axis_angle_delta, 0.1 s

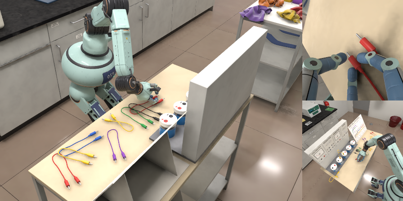R 418 -157 19, 21 71 -67, -18 -64 -74, 23, tips 0 -20 147, 16 8 146, -17 9 146. Base. Camera 1004 -1303 984, -37 70 -61, 88 48 2

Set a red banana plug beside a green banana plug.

position: 0.1 0.1 -0.4; rotation: 0.67 0.72 0.17 0.2; gripper: 2.5; thumb: 0.0 0.0 -0.1; index: 0.2 0.5 0.1; middle: 0.0 0.1 0.0
base: 0.0 0.0 0.0
